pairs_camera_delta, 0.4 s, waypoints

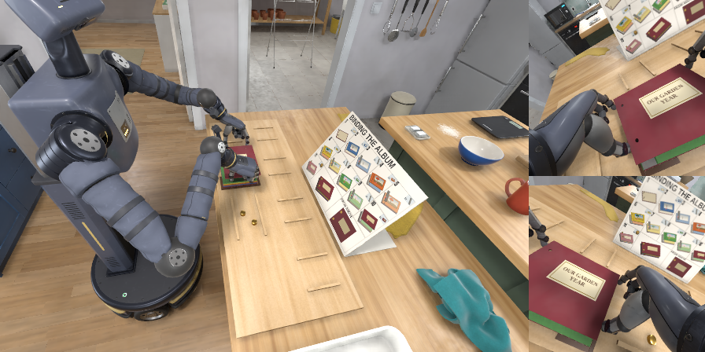R -74 2 925, -11 55 83, 97 -11 20, 53, tips 14 0 125, 15 93 126, 7 44 73, -10 40 65, -21 39 59. L -117 -133 1060, -2 84 55, -97 11 -21, 48, tips 12 -4 125, 14 -91 126, 6 -44 68, -10 -41 60, -21 -39 55. Base. Camera 725, 7 -70 -71

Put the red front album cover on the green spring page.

R: position x=-8 y=+2 z=+2 rotation rx=+0.2 ry=-0.3 rz=-0.3 grip=-7 thumb thumb_x=+1 thumb_y=+5 thumb_z=+1 index index_x=+0 index_y=-4 index_z=+1 middle middle_x=+0 middle_y=+0 middle_z=-4 ring ring_x=+0 ring_y=+0 ring_z=-4 little little_x=+1 little_y=+0 little_z=-3 | L: position x=-6 y=+4 z=-2 rotation rx=+0.3 ry=+0.0 rz=+0.2 grip=+3 thumb thumb_x=+3 thumb_y=+3 thumb_z=+0 index index_x=+1 index_y=-2 index_z=+0 middle middle_x=+0 middle_y=+0 middle_z=+3 ring ring_x=-1 ring_y=+0 ring_z=+4 little little_x=+0 little_y=-1 little_z=+2 | base forward=+0 left=+0 turn_left=+0.0
